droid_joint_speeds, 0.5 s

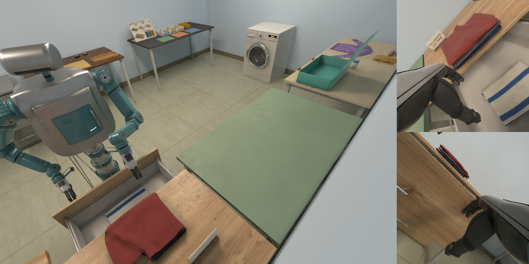R joints -31 33 -34 96 -94 -38 122, 230 -243 709, 43 0 -90, 90 1 43, 84, tips 15 -3 124, 21 96 125, 4 96 125. L joints 28 12 -38 104 6 -91 40, 464 99 883, -14 0 -99, -99 -1 14, 83, tips 15 2 124, 21 -96 125, 4 -96 125. Torso joints 371. Base. Camera 1231 -15 1745, -58 46 -67, 67 74 -7

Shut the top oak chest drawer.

[0.14, -0.05, -0.02, -0.16, -0.03, 0.03, 0.06, 0.13, 0.000, 0.000, 0.000, 0.000, 0.000, 0.000, 0.000, 0.000, 0.000, 0.00, 0.00, 0.00, 0.00, 0.00, 0.00, 0.00, 0.13, 0.000, 0.000, 0.000, 0.000, 0.000, 0.000, 0.000, 0.000, 0.000, 0.000, 0.000, 0.000, 0.000]
